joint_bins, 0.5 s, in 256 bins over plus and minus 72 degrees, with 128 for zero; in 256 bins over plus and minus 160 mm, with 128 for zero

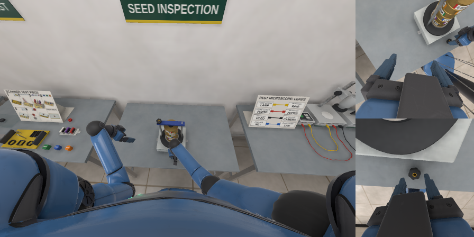R joints -38 13 64 0 -77 22, 407 42 823, 0 0 -100, 28 -96 0, 50. L joints 33 3 119 25 -111 -60, 440 347 1072, 33 -26 -91, -61 -79 0, 94. Torso joints 837. Base. Camera 103 4 1754, 58 4 -81, 6 -100 0

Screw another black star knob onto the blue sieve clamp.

128 135 104 128 145 128 131 128 128 128 128 129 128 255 131 128 128 128
